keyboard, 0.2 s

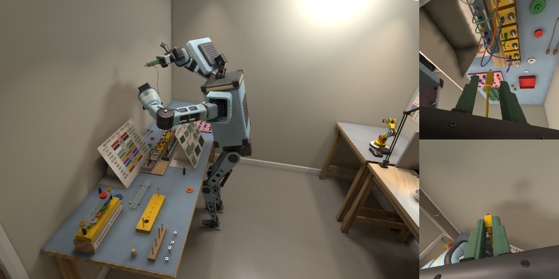R -352 339 1488, -81 27 -53, -51 14 85, 11. L -298 654 1511, 32 84 44, -80 -1 61, 32. Base. Camera 995, 4 49 87, 100 -8 0

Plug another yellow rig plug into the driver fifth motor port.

R> x11 L> d5 f8 w7 e1
